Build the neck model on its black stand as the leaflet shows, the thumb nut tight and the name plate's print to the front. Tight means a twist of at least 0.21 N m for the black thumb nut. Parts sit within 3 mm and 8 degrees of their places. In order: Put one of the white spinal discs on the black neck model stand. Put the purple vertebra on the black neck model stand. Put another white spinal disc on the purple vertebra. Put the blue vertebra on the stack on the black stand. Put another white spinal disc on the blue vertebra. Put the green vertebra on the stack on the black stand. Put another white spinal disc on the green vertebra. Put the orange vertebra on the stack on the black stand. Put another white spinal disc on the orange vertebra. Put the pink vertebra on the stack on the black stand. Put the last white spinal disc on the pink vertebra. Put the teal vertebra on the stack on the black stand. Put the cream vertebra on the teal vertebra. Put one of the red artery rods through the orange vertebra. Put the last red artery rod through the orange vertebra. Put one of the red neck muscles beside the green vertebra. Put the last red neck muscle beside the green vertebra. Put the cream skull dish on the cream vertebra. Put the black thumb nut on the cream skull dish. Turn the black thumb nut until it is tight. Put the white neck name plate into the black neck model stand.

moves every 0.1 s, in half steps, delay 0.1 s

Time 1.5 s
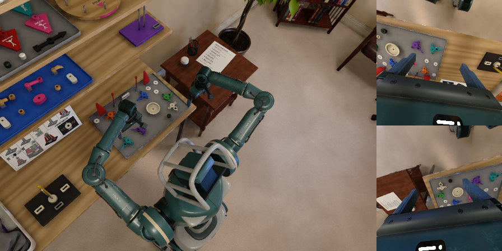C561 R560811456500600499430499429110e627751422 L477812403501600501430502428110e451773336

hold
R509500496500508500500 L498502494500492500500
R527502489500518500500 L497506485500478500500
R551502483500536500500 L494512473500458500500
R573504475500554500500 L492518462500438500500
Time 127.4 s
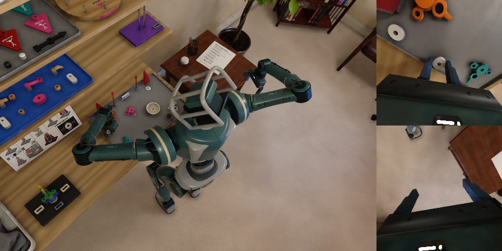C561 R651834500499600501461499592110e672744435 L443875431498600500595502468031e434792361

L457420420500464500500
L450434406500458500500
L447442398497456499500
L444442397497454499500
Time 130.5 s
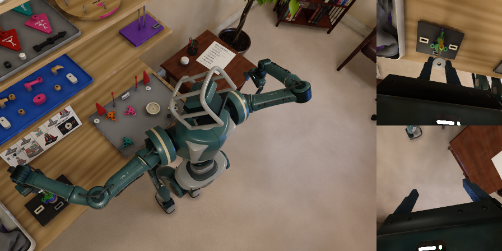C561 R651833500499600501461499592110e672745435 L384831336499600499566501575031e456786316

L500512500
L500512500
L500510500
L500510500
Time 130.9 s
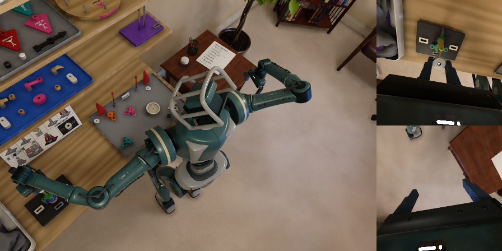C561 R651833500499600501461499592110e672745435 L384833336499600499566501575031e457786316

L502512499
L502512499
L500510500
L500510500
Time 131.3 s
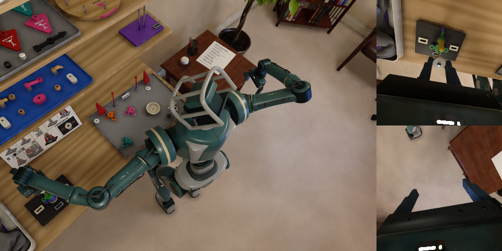C561 R651833500499600501461499592110e672745435 L385835336499600499566501575031e457786315

L500510500
hold
hold
hold
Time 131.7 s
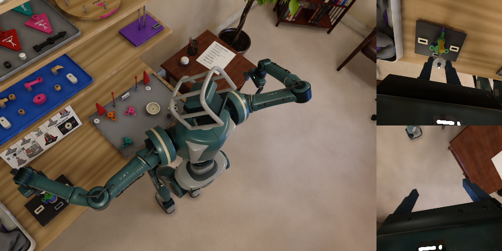C561 R651833500499600501461499592110e672745435 L384837335499600499566501575031e457786315

L501512502501500502508
L501524502505500507500
L501530502515500516500
L501530502524500525500e550526462
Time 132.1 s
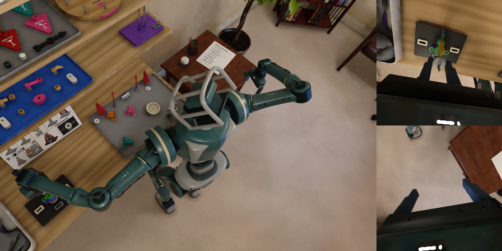C561 R650833500499600501461499592110e672745435 L384841336493600503566502575031e460786312

L501528502528500530500
L501530502528500530500
L501530502526502529500
L501532502526502529500
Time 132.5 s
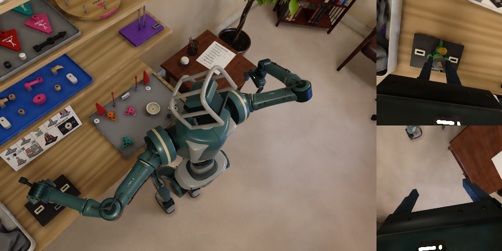C561 R651834500499600501461499592110e673744436 L384846336474594521566502575031e470792306

L501544502519500521500
L501554502511500511500
L503552501e503522501
L503540501e501518502
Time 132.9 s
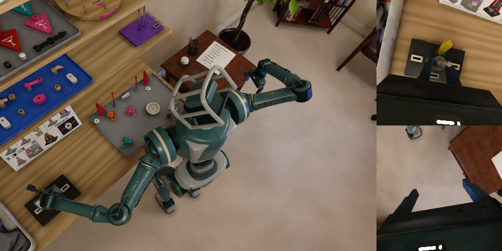C561 R651834500499600501461499592110e673744435 L384857336461586532566502575031e478800303

L503522501e499512503
Le501506502
hold
hold
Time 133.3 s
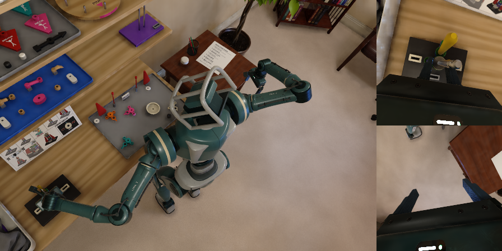C561 R651833500499600501461499592110e672744435 L384859336461587532566502575031e478802303

L500500500500500500500
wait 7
L500500500500500500514
L500500500500500500512
hold
hold
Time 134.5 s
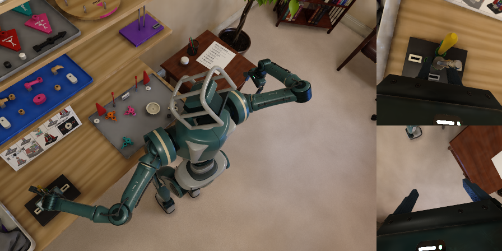C561 R651833500499600501461499592110e672744435 L384859336461587532566502575040e478802303

hold
L510494492
L525484480
L550474490499500496500
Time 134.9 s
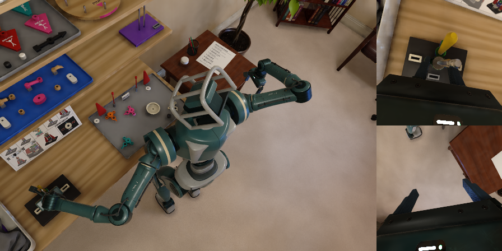C561 R651833500499600501461499592110e672744435 L386858334461587532566502576043e480801302

L574464515495500493503e555478475
L589466548493502492500e554476478
L588474574493506492497e539476485
L577488597495512491500e514478492
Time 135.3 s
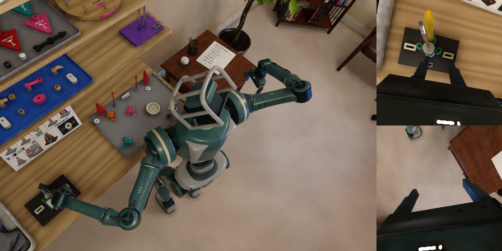C561 R651834500499600501461499592110e672744435 L401852340465589528566502575046e491796297

L564500613498520494500e493484498
L552510621499528498497e472496506
L540518624502532499500e456502512
L535524628504534500497e441506520
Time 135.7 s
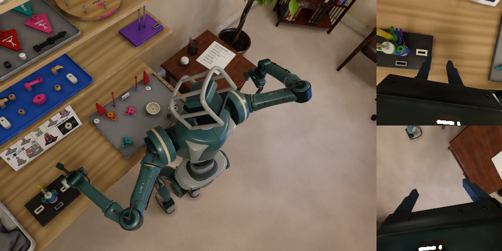C561 R651833500499600501461499592110e672744435 L415852364472591532578502563038e486794299

L533524627505536502500e433506527
L531522627508536505497e429502533
L530522625513536506500e429500538
L533522627517536506497e427500545
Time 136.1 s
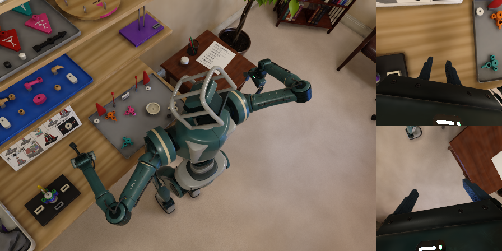C561 R651833500499600501461499592110e672744435 L421856387478589540590502544032e475795304

L530518625519536506500e420484554
L531518627524536506497e410460568
L533520628529534504500e409454581
L530518613529530502497e425472579
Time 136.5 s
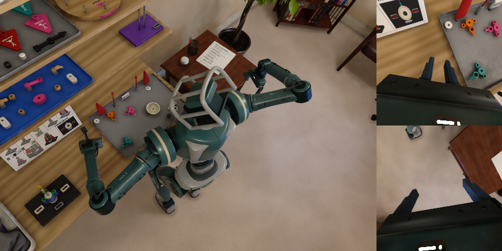C561 R651833500499600501461499592110e672744435 L429861417489580559599501516026e452789320

L522512588524524502500e446490567
L518508570522518500497
L516508565520518501500
L514510559517516500497
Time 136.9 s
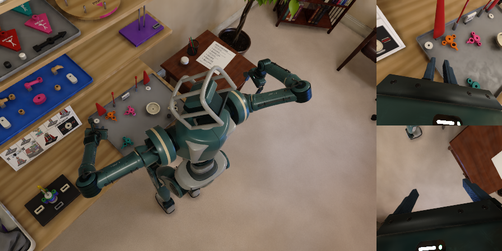C561 R651833500499600501461499592110e672744435 L434864434499570572600501500020e444787331

L513512553515514499500
L514514548515514499497
L514514548515514499500
L514514548515512499497
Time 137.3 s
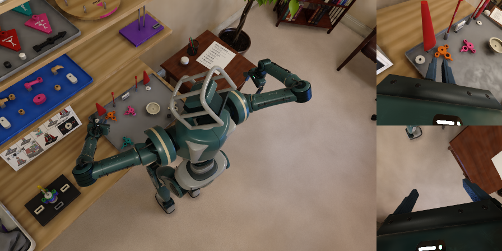C561 R651833500499600501461499592110e672744435 L438867447510560579599500488014e438792343

L511522541513510500500
L509534529508508499497e501550521
L504526516506504500500
L502510506502502499497
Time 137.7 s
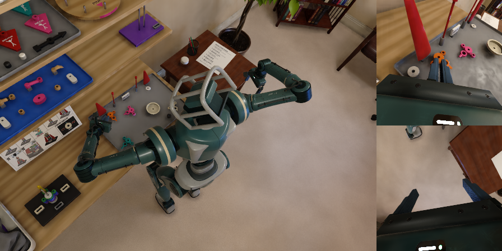C561 R651833500499600501461499592110e672744435 L440872454516554583598501481005e438801348

hold
hold
hold
L503504514
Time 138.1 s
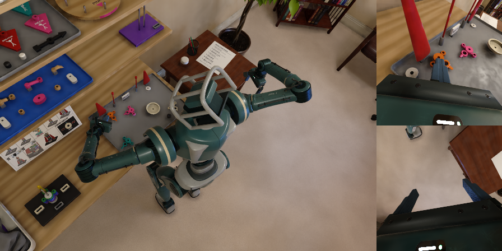C561 R651833500499600501461499592110e672744435 L440873455516553583598501480000e438801348

L507506529
L509508541
L507512542
L508518531
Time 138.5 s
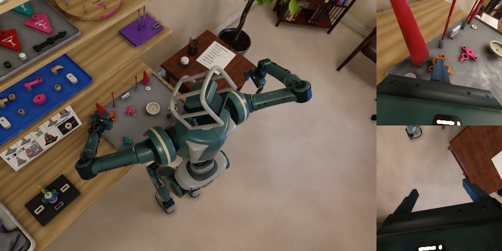C561 R651833500499600501461499592110e672744435 L441874461516553583598501480000e437804355

L503522514
L501518502
L498512501
hold
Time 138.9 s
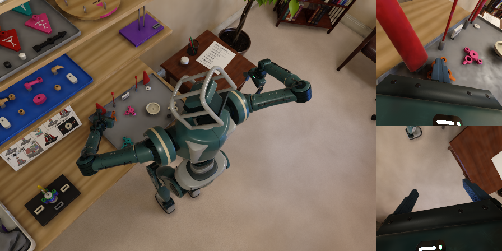C561 R651833500499600501461499592110e672744435 L442878464516553583598501480000e437807357

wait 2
L500500500
L500502500
L500504500
L500506500
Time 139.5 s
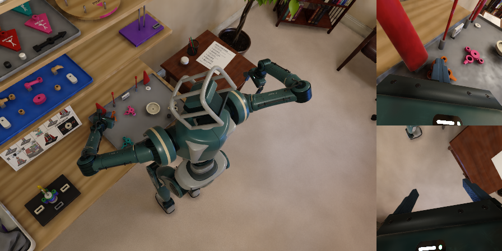C561 R651833500499600501461499592110e672744435 L442879464516553583598501480000e438808357

hold
hold
L501506491
L501506480
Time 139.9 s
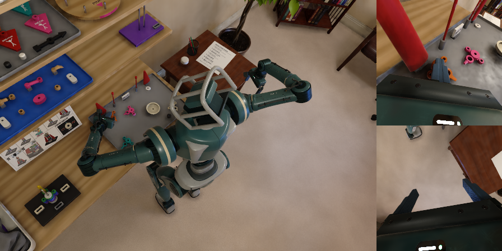C561 R651833500499600501461499592110e672744435 L442879464516553583598501480000e438808357

L501506468
L503506463
L503506463
L504506466498500501500
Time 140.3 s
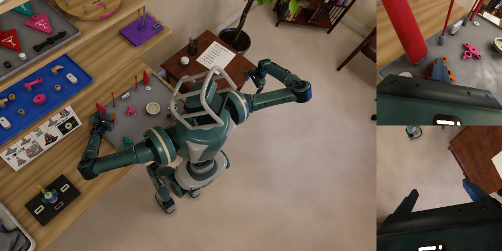C561 R651833500499600501461499592110e672744435 L442879458516553583598501480000e439807351

L503506473
hold
hold
hold
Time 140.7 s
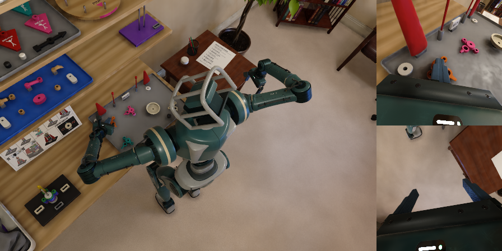C561 R651833500499600501461499592110e672744435 L442879454516553583598501481000e440806348

hold
L501502497
L501486497498504501500
L505468496494512502511
L515472490487532505500
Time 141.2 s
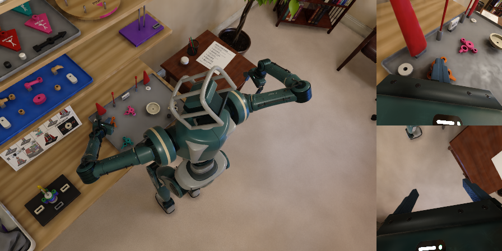C561 R651833500499600501461499592110e672744435 L443875453519554582597502477003e438803348

L527490481478552508518
L529504476471562513500
L529506474470564518511
L523504476474566521500
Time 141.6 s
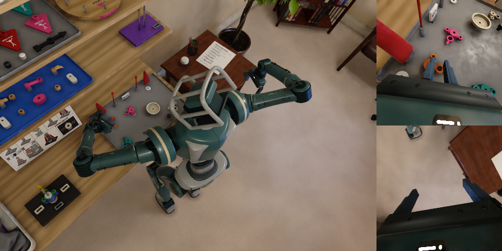C561 R651833500499600501461499592110e672744435 L448874449540568561583502444026e436798353

L518504480477566524512
L512504487480566527500
L505502492483566528512
L499502496486566531500
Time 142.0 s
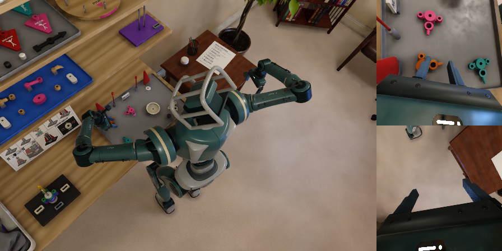C561 R651833500499600501461499592110e672744435 L451875445547584527546502411046e434796364

L492502501490566531511
L489500504495566532500
L484500508499566532512
L481500511503566531500
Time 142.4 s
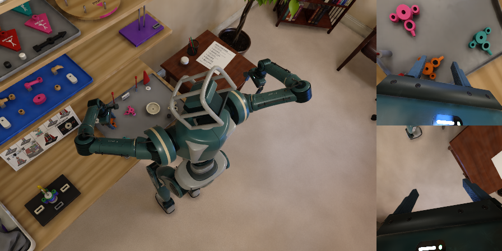C561 R651833500499600501461499592110e672744435 L448876445530595500492502400071e433794378

L478500517508566531511
L477500519511564530500
L478500521512560527505
L484498519511548519500
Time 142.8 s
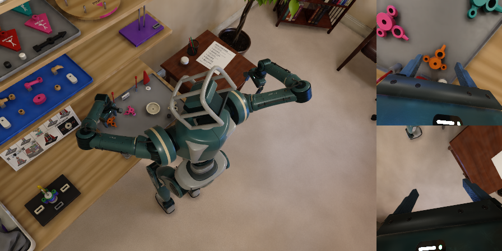C561 R651833500499600501461499592110e672744435 L442876448507600498447502415086e434792383

L489498515509532514500
L494500507505516507500
hold
L500500500500500500500
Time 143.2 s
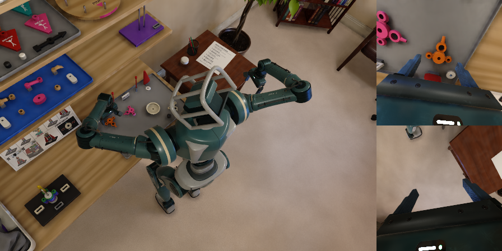C561 R651833500499600501461499592110e672744435 L441876450501600501434502425086e434792383

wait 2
L498520501
L498538501
L500544500
L498536501
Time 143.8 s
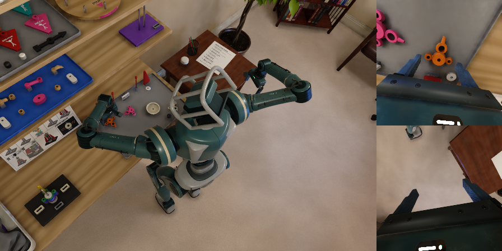C561 R651833500499600501461499592110e672744435 L440881450501600501434502425086e434795385

L500522500
L500508500
hold
hold
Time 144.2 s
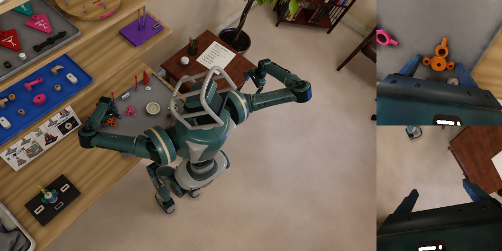C561 R651833500499600501461499592110e672744435 L440885451501600501434502425086e435796386

L500500500500500500460
L500500500500500500460
L500500500500500500460
L500500500500500500490
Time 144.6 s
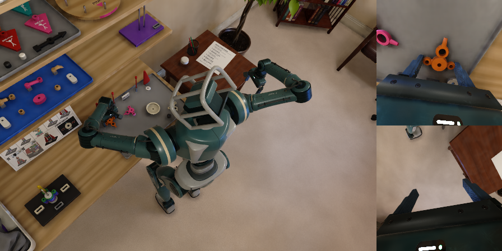C561 R651833500499600501461499592110e672744435 L440885451501600501434502425075e435796386

L500496500500500500490
L499476498500498500490
L497450493500492500500
L492428467500472500500e490462450
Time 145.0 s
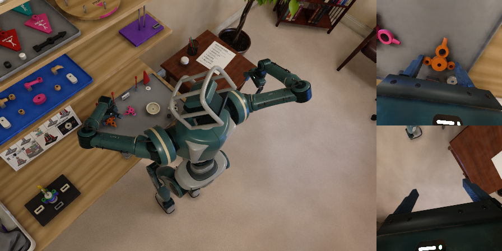C561 R651833500499600501461499592110e672744435 L440880450501600501436502423074e434794383

L486420439500452500500e490458427
L480434418500434500500e495464406
L477452406499426498500e504484396
L479460403499422498500e511488393
